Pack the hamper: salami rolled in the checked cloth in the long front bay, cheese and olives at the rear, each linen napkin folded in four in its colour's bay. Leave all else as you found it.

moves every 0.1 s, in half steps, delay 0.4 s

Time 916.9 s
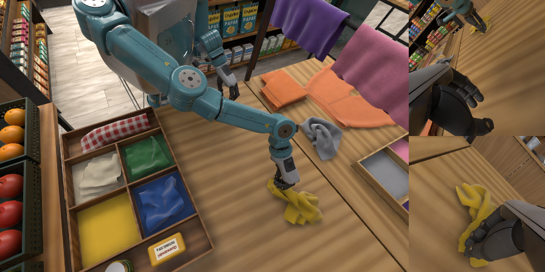C557 R571656301500600500540500408000t514539626i522549625m504547625e492589338 L529647390506600494429509570030t515476624i521430625m504431625e501642470

R497508499500502500500
R497508499
hold
hold
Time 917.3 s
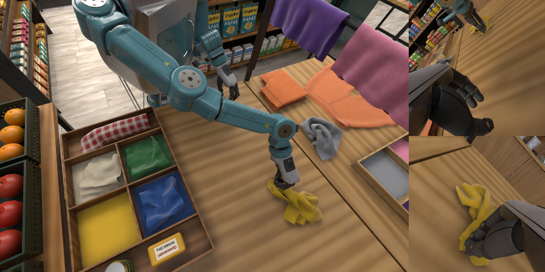C557 R571657301500600500540500408000t514542625i521548625m505546625e492589337 L529647390506600494429508570030t515476624i521430625m504431625e501642470

Rt502516494i499490496m500496498
Rt503525490i499485493m500494496
Rt504530487i498481491m500492495
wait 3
Rm498493496
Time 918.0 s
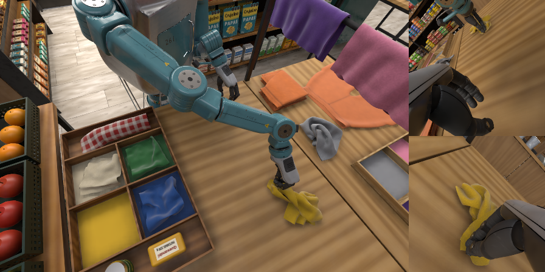C557 R571657301500600500539500408000t514543625i520549625m505545624e492589338 L529647390506600494429508570030t515476624i521430625m504431625e501642470

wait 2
R500500500
hold
R497498499
R496490500
R496482500
